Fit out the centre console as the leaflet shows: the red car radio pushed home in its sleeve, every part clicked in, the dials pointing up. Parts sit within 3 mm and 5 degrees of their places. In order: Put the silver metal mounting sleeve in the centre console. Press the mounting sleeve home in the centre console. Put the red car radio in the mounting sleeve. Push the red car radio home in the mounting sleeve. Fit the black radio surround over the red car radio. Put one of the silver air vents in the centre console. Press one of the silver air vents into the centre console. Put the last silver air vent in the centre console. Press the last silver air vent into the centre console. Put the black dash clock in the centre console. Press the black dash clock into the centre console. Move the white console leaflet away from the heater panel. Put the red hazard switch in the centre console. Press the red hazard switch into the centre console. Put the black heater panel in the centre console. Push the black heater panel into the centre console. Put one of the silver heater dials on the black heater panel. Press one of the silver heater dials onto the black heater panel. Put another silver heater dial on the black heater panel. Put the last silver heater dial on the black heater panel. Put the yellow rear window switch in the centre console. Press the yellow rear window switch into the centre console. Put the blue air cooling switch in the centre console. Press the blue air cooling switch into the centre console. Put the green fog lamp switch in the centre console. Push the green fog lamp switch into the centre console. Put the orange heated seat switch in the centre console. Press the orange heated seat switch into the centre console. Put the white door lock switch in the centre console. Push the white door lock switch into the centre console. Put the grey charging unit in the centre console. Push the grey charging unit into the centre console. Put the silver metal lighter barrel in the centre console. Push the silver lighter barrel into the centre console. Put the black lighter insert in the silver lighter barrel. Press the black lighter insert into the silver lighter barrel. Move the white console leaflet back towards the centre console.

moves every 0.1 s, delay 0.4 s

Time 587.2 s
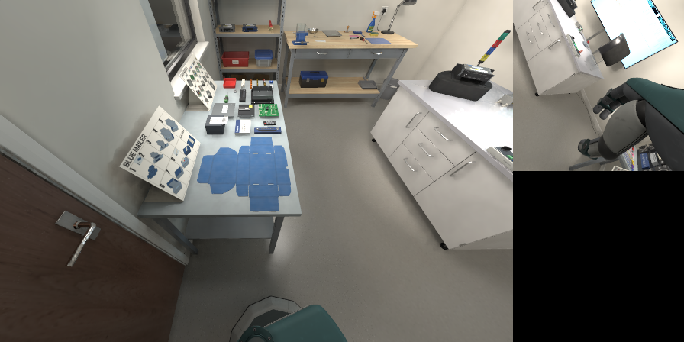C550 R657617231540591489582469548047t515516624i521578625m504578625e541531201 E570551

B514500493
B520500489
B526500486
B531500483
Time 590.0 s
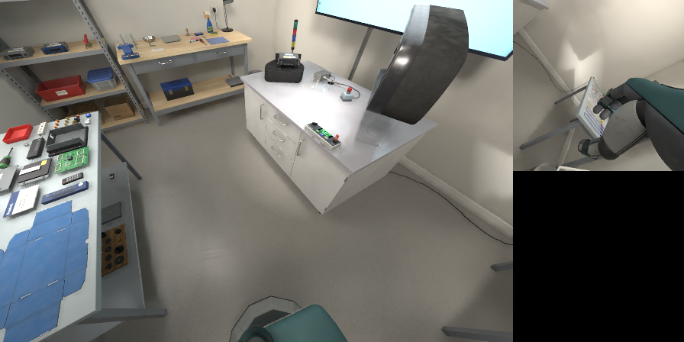C550 R657617231540591489582469548047t515516624i521578625m504578625e537531199 E570551

B551498474
B547499477
B542499480
B536499481
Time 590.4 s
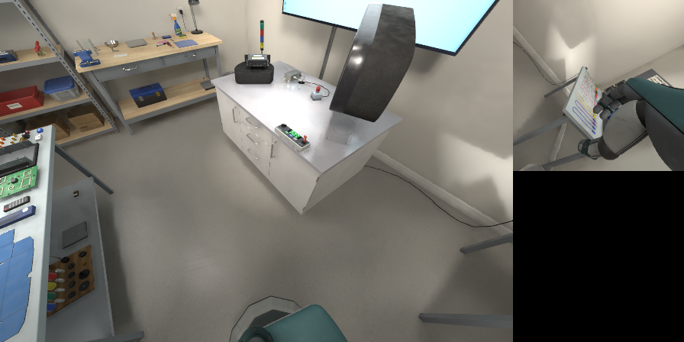C550 R657617231540591489582469548047t515516624i521578625m504578625e538531200 E570551

R499500500 B531499484
B525499488
B520499491
R499499500 B514499493
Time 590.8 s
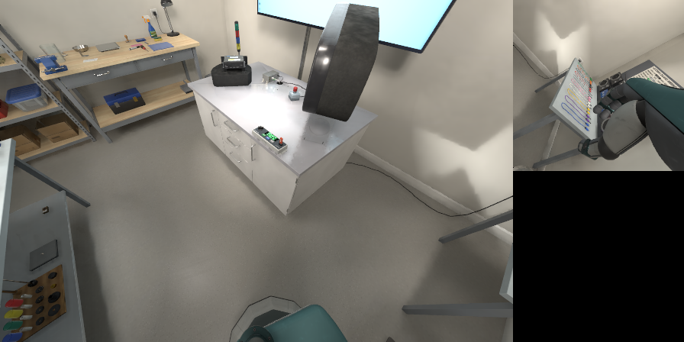C550 R657617231540591489582469548047t515516624i521578625m504578625e539531200 E570551

B508499496
hold
hold
hold
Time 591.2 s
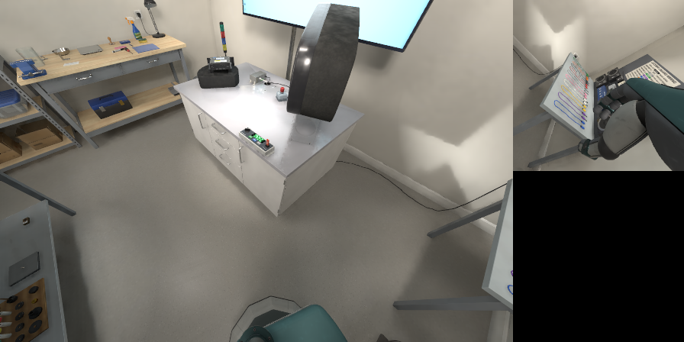C550 R657617231540591490582469548047t515516624i521578625m504578625e540531200 E570551

hold
hold
hold
hold
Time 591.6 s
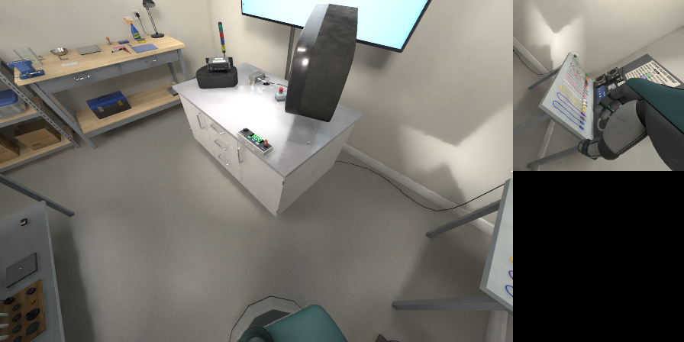C550 R657617231540591490582469548047t515516624i521578625m504578625e541531201 E570551

hold
B500500500 E498500
E486499
E467497
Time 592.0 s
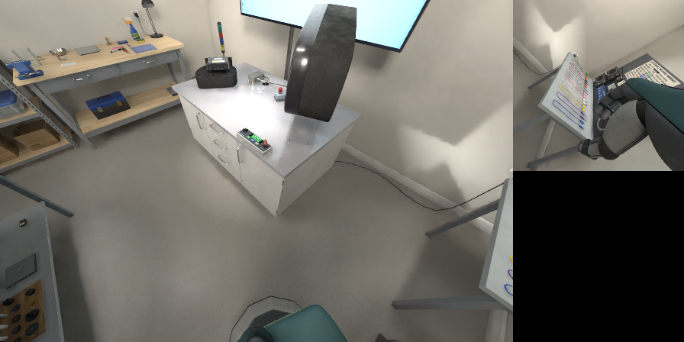C550 R657617231540591490582469548047t515516624i521578625m504578625e541531201 E570551

E443494
E418492
E395490
E373488
E355485
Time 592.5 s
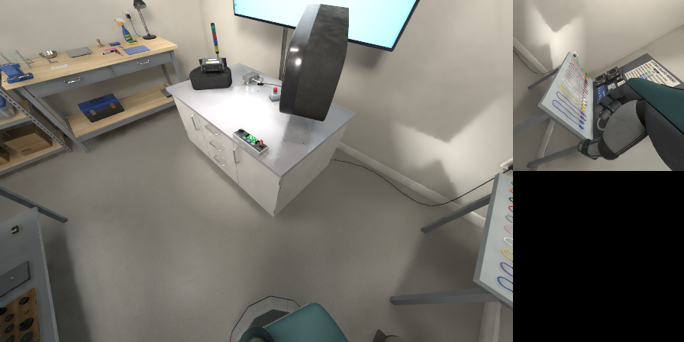C550 R657617239541591492580469552047t515516624i521578625m504578625e542531203 E568551

E339484
E327483
E319482
E316482
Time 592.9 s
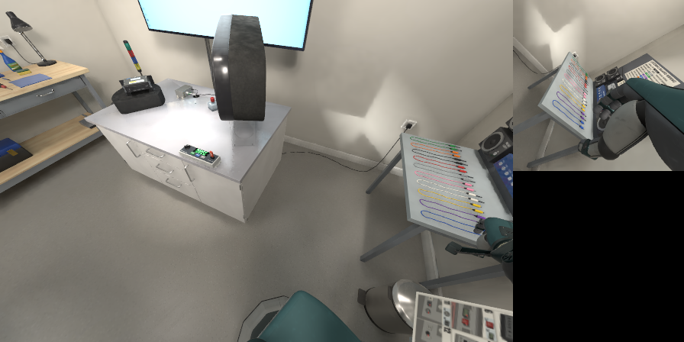C547 R641618300541591508553469579047t515516624i521578625m504578625e550532223 E545549

E316481
E320482
E328483
E340484
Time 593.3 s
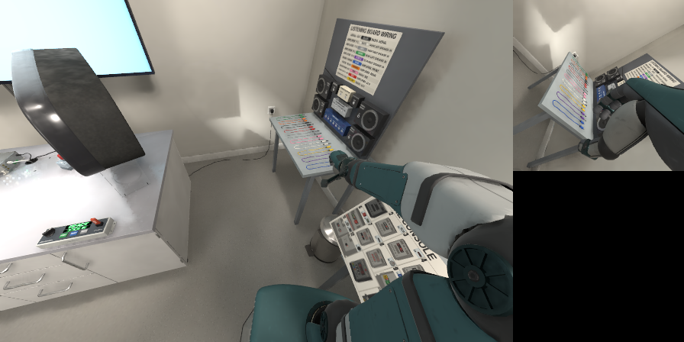C543 R559620377526591533489469594047t515516624i521578625m504578625e541533259 E504545

E356486
E375488
E396490
E420492
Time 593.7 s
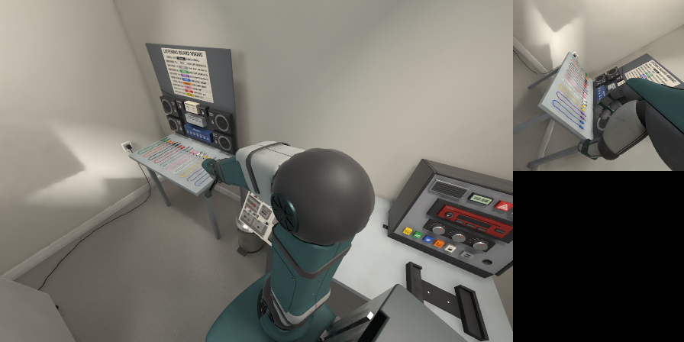C539 R438621379495591541426469559047t515516624i521578625m504578625e507535281 E459540

E446494
hold
hold
hold
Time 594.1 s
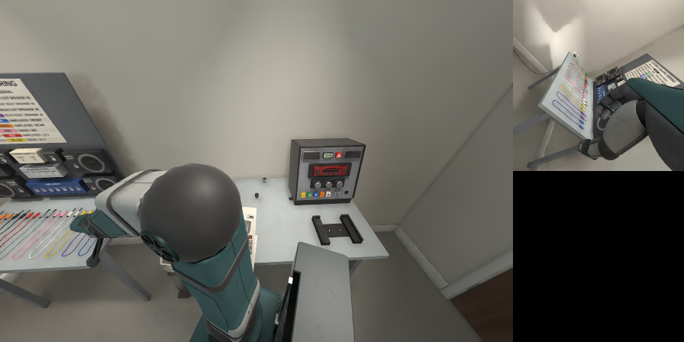C536 R365622323474591532405469510047t515516624i521578625m504578625e477536279 E426537

hold
hold
hold
hold
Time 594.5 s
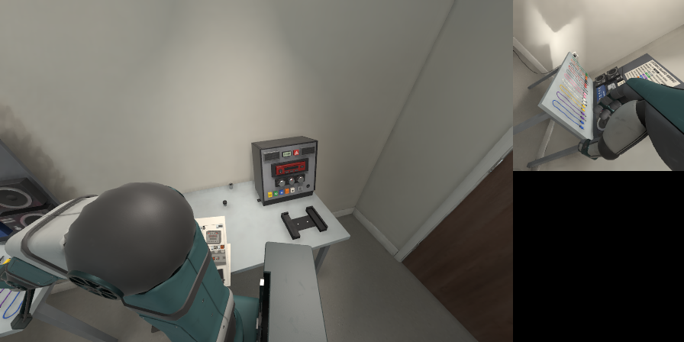C535 R350623297468591527405469492047t515516624i521578625m504578625e468536274 E416536

R485506521495507497500
R470512542490514494500
R464517553487518493500
R469518554487518493500
R475520555488518494500
R478523557488518495500
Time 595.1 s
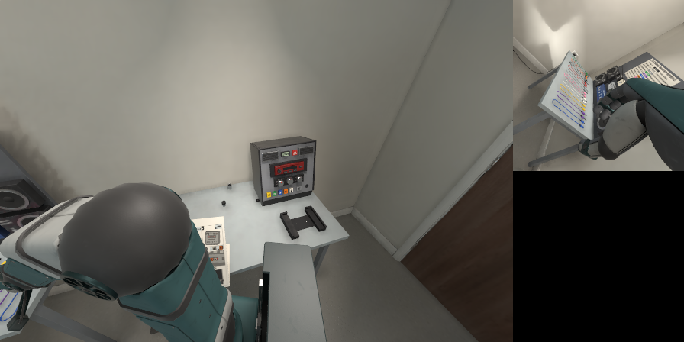C534 R348623299470592525405470496047t515516624i521578625m504578625e464536275 E416536

R483526558489518495500
R488528558489518495500
R492530558489518496500
R495530554490517497500
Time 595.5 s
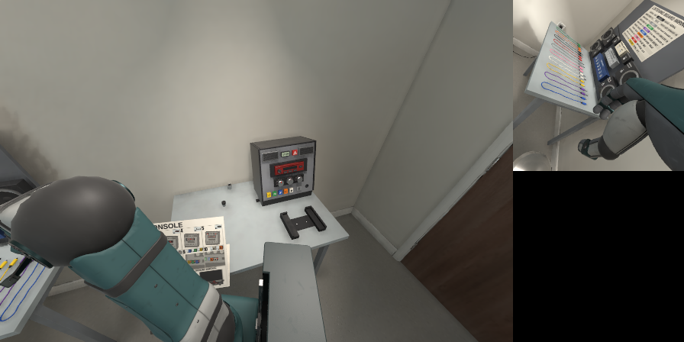C534 R335632320486598513405483525047t515516624i521578625m504578625e443541284 E416536

R498519535494511498500
R501507514
hold
hold
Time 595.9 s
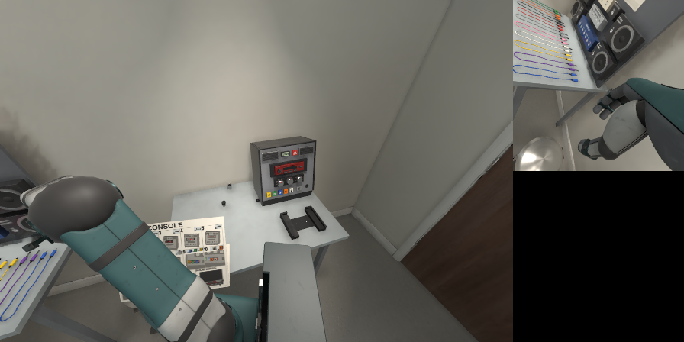C535 R329643343495600498414497551047t515516624i521578625m504578625e428551296 E416536

R500500502
hold
B500500498
B501500490
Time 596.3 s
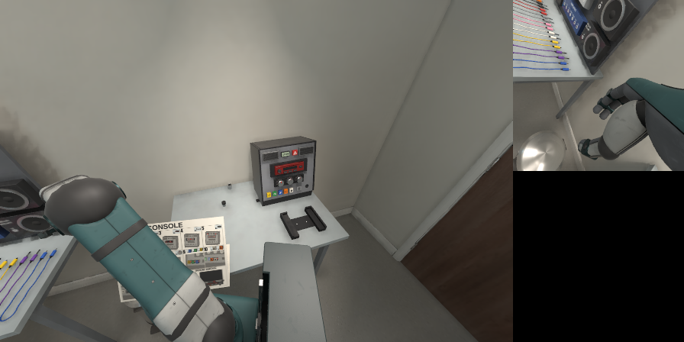C534 R329648351497600493419501559047t515516624i521578625m504578625e424555301 E416536

B501500478
R500500501 B502500465
R501500501 B502500454
B503500445
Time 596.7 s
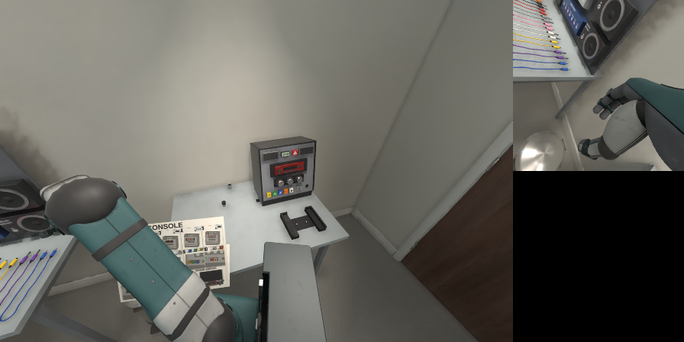C535 R329648352496600494419501559047t515516624i521578625m504578625e424556301 E416536

B503500437
R500500501 B503500431
B504500425
B504500422
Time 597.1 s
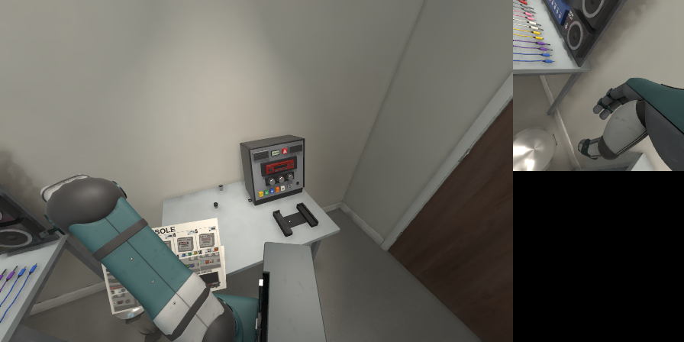C535 R329648352496600494419501559047t515516624i521578625m504578625e424555301 E416536

B504500420
B504500420
B504500423
B503500427
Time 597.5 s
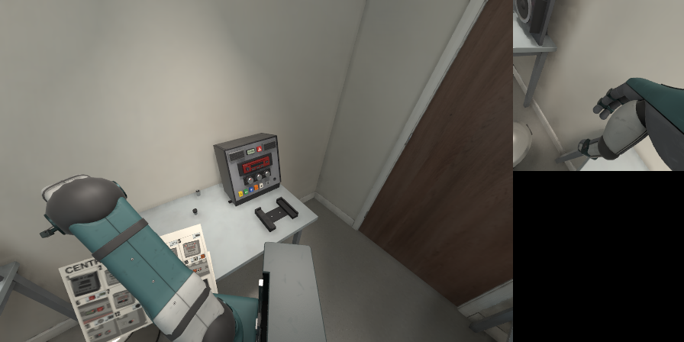C535 R329648352496600494419501559047t515516624i521578625m504578625e424556301 E416536

B503500432
B503500439
B503500449
B502500459
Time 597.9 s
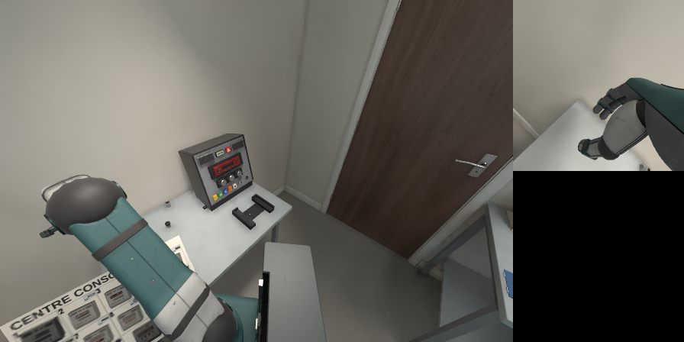C535 R329649352497600494419501559047t515516624i521578625m504578625e424556301 E416536

B501500469
R500500499 B501500481
hold
R499500499
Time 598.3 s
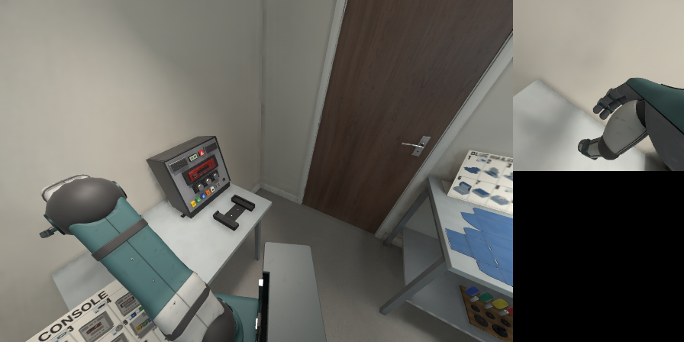C535 R329649352497600494419501559047t515516624i521578625m504578625e424556301 E416536

hold
hold
R500500500
E510500
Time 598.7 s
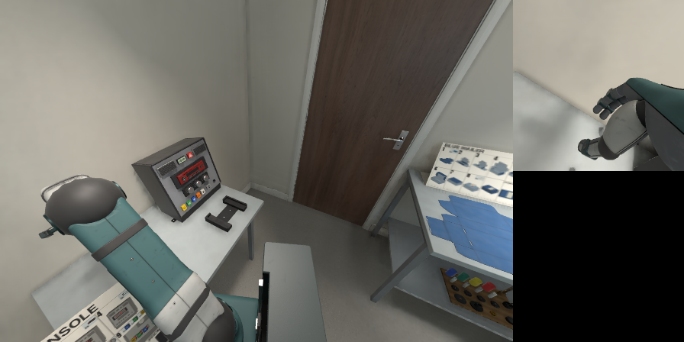C535 R329649352496600494419501559047t515516624i521578625m504578625e424556301 E416536

E535500
E569500
E597500
E609500
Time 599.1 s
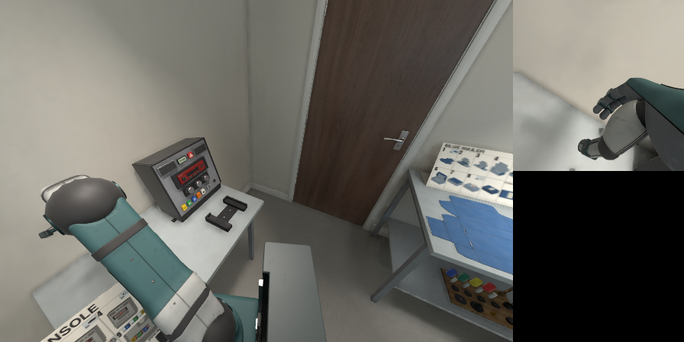C535 R329649352496600494419501559047t515516624i521578625m504578625e424556301 E416536

E601500
E573500
hold
hold
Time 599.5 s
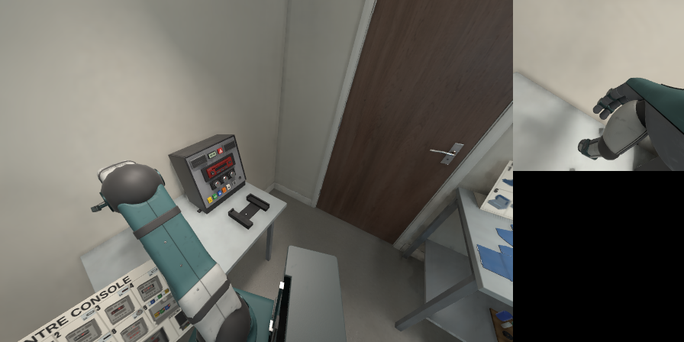C535 R360648386495600495435501576047t515516624i521578625m504578625e442556315 E428536

R501500500
hold
hold
hold
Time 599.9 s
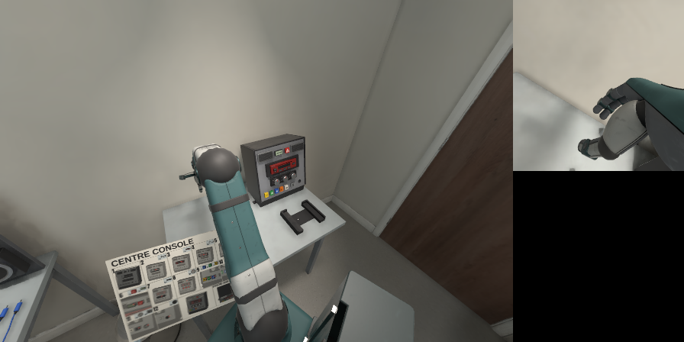C535 R424648423493600497465501594047t515516624i521578625m504578625e476556329 E449536

R501500501500501501500
R505500504498506503500
R511501509496512506500
R516507519495514506500
R520514529495513504500
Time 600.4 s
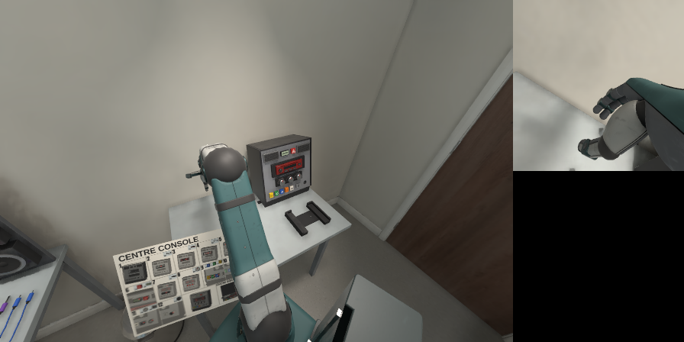C535 R428649424493600497467501594047t515516624i521578625m504578625e478556329 E450536

R524521537495512502500
R527525539494511501500
R528528537493512501500
R527532534492513502500
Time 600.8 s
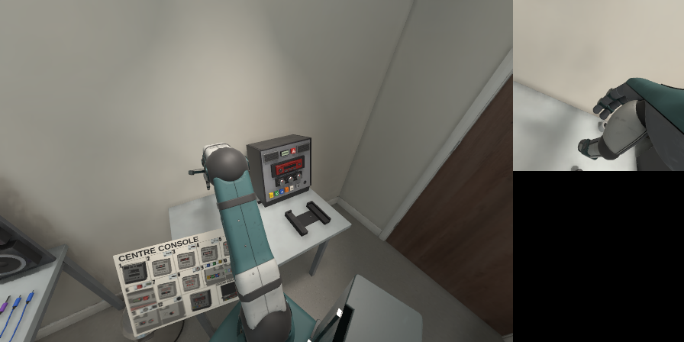C534 R432650429486599494480504598047t515516624i521578625m504578625e479557332 E450536

R525536531493513502500
R521538530496512503500
R515535527500510503500
R509529523503507503500
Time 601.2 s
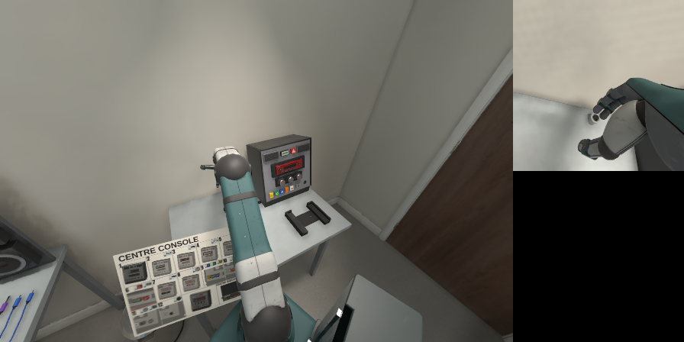C535 R442660444482598487498513599047t515516624i521578625m504578625e480570345 E450536

R502521519505504503500
R498515516507501502500
R498509512507500501500
R498505509506500501500
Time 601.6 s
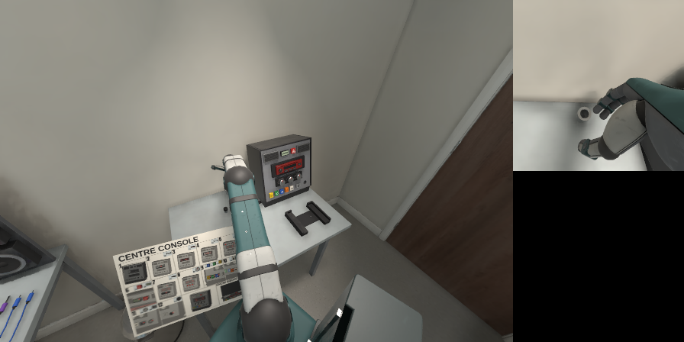C535 R450675456476596483514521597047t515516624i521578625m504578625e482587356 E450536

R499504506504500501500
R499503504503499500500
R499501502
hold
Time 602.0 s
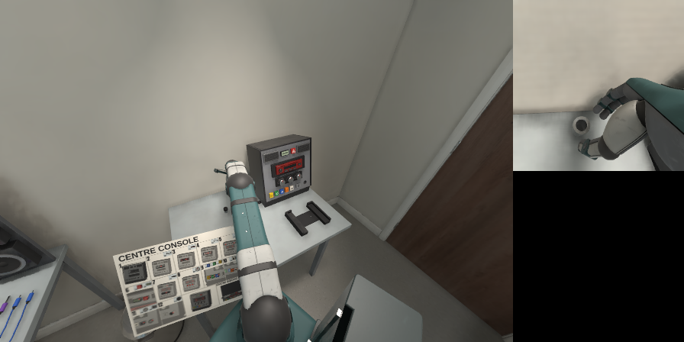C535 R450682463473596491517514598047t515516624i521578625m504578625e482595359 E450536

hold
hold
hold
hold
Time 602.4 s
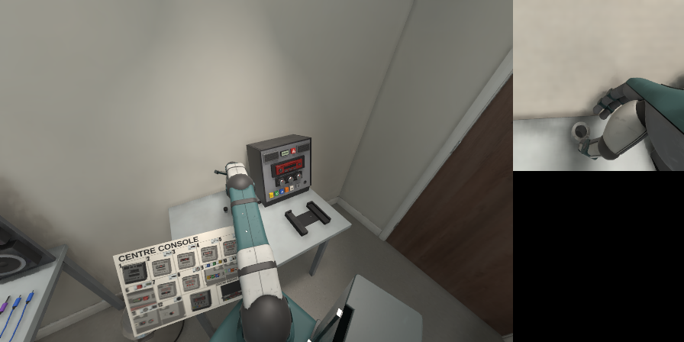C535 R450683465472596495516510598047t515516624i521578625m504578625e482597359 E450536

R500499499
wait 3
R498504500
R497509500
R495512500
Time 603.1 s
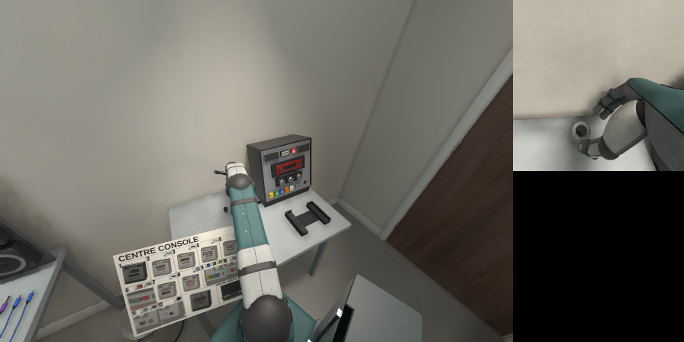C535 R450683465472596495516510598047t515516624i521578625m504578625e482596359 E450536

R495513500
R496513500500500500500
R496511501
R497509500
R498506499500500500500
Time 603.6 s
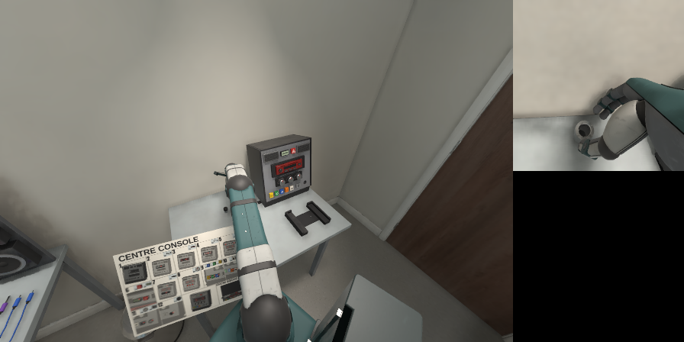C535 R448686465472596495515510598047t515516624i521578625m504578625e481598360 E450536

R499504499
R499503500
R499502500
R499501500
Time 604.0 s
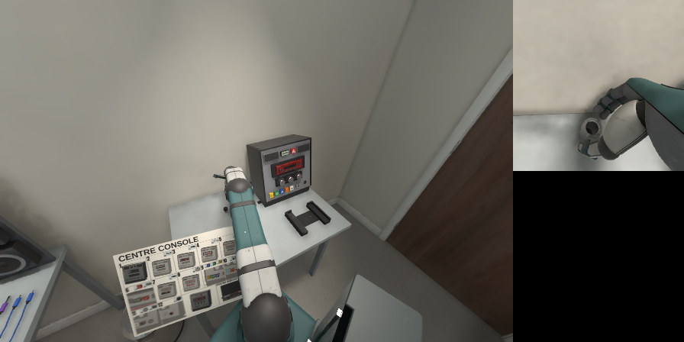C535 R447691465472596495515510598047t515516624i521578625m504578625e480602361 E450536

R500501500
R500501500
hold
hold
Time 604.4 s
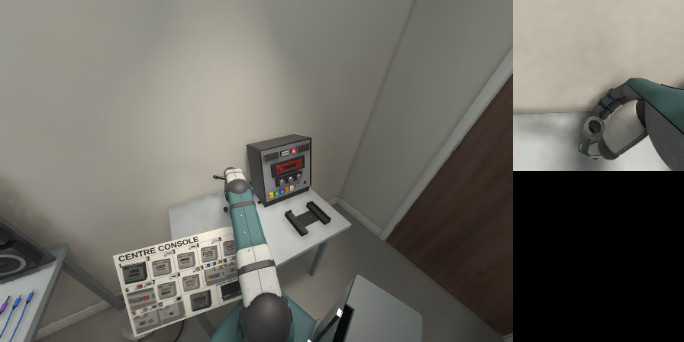C535 R446692465471596495515510598047t515516624i521578625m504578625e480603361 E450536

Rt500512500i500489500m500489500
Ri500488500
Rt500511500i500489500m500489500
Rt500503500i500498500m500499500
Rt501510497i500496498m500498498
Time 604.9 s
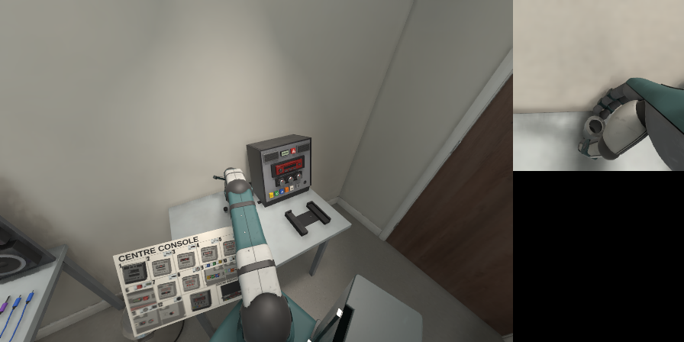C535 R446693465471596495515510598047t515516624i521578625m504578625e480604361 E450536

Rt501518495i500491497m500496498
R500497500t501518495i499490497m500494498
R500492500t501518495i499488497m500491498
R500485500
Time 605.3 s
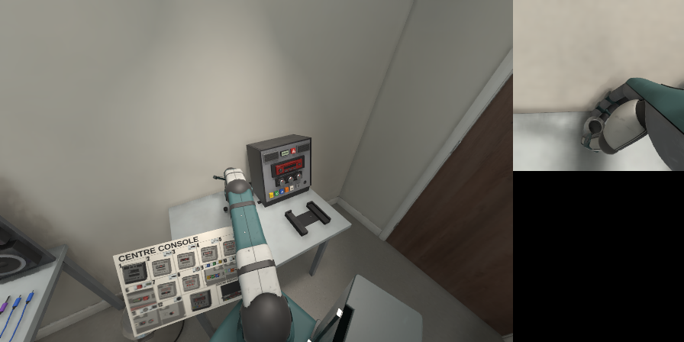C535 R446693465471596495515510598028t515525625i521567625m504569626e480604361 E450536

R499480500
R499475500
R500474500
R501478500
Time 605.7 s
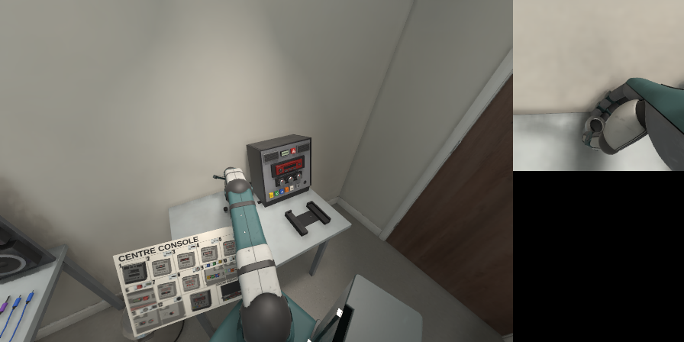C535 R446691465471596495515510598025t516528624i521567625m504569625e480603361 E450536

hold
R500497500
R500500500
hold
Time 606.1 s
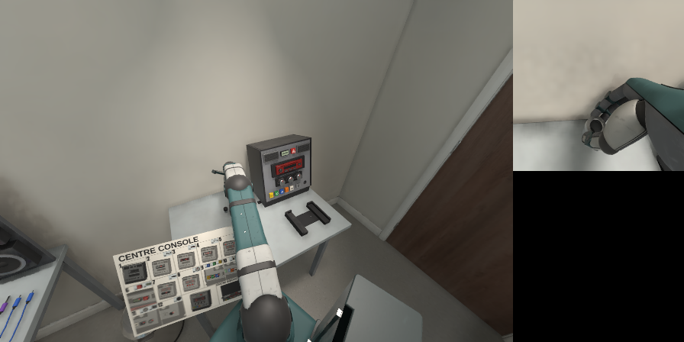C535 R446681465471596495515510598025t516527624i521566625m503569625e481597359 E450536

R504494494497503501500
R511482484491507502500
R516471477489509502500
R515468476492509502500
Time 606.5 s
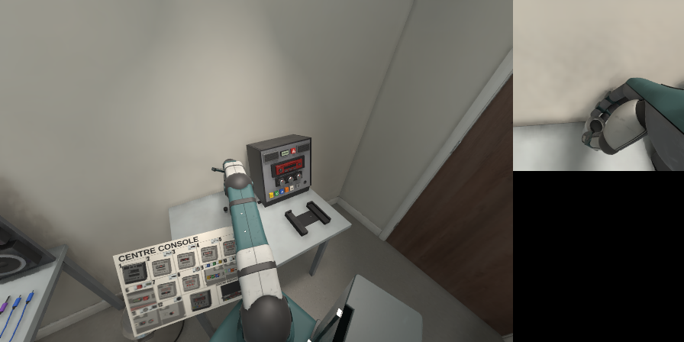C535 R446679465471596495515510598025t516527624i521566625m503569625e481595359 E450536

R512467477496507503500
R510467478499506503500t500518494m501492497
R510466477500506503500
R511467476498507503500
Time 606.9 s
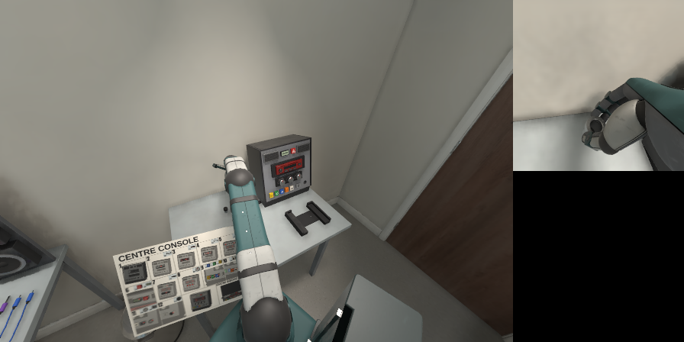C535 R450672459469594488523519595025t516527624i521566625m503569625e482587356 E450536

R509474481497506502500
R505487491
hold
hold
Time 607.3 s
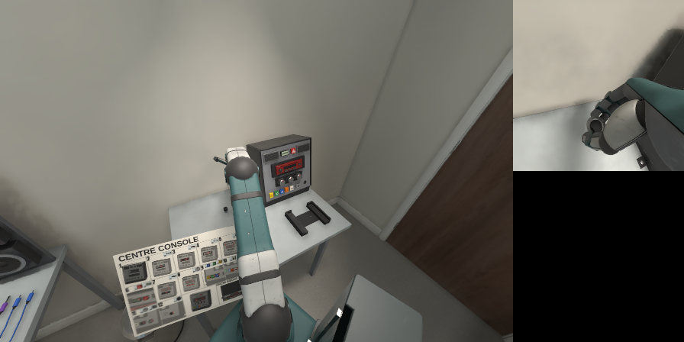C535 R454658450463592490531523592025t515527624i521566625m504569625e486571347 E450536

hold
B500500502
B500500509
B500500519
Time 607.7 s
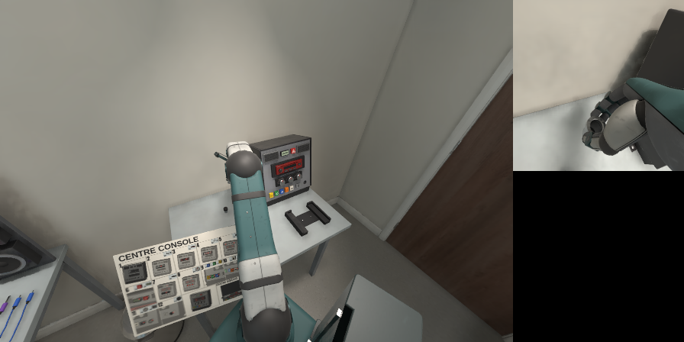C535 R457652445461591489536526590025t515527624i521566625m504569625e487565342 E450536

R499500499 B500500530
R499500499 B500500540
R499500500 B500500550
R499500500 B500500558
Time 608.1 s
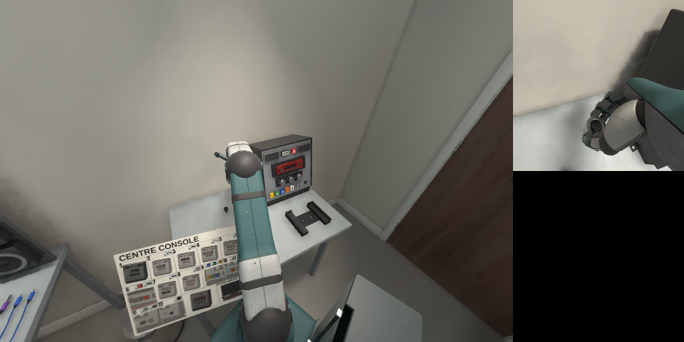C535 R457652445461591489536526590025t515527624i521566625m504569625e487565342 E450536

B500500565
B500500571
R500499499 B500500575
B500500579
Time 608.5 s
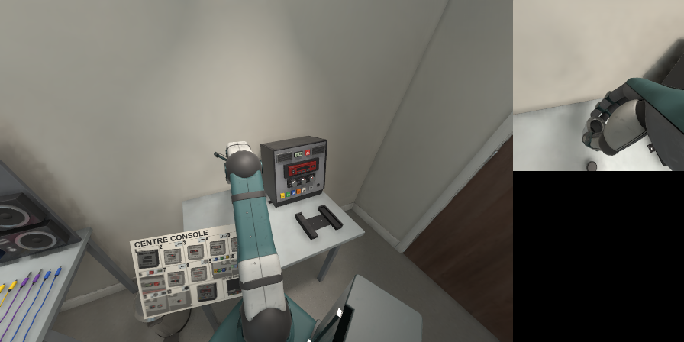C535 R456652445461591489536526590025t515527624i521566625m504569625e487565342 E450536

R499500500 B500500582
R499500500 B500500583
B500500582
B500500580
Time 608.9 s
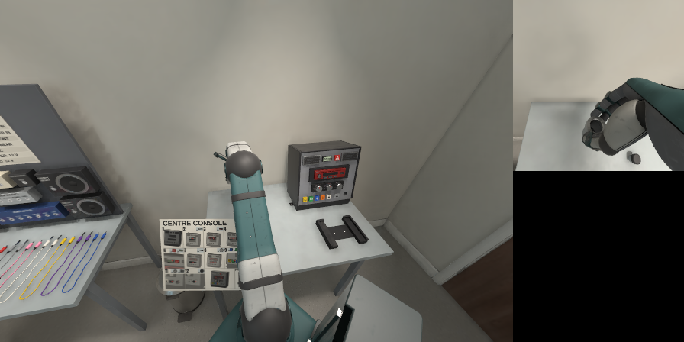C535 R456652445461591489536526590025t515527624i521566625m504569625e487565342 E450536

B500500577
B500500572
B500500565
B500500559
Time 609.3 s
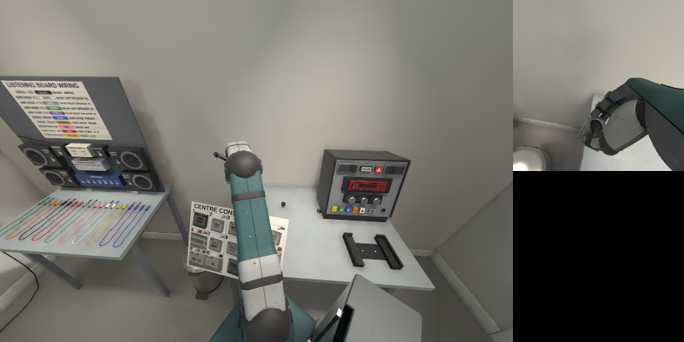C535 R456652445461591489535526590025t515527624i521566625m504569625e487565342 E450536

R501500500 B500500552
B500500543
B500500533
B500500522
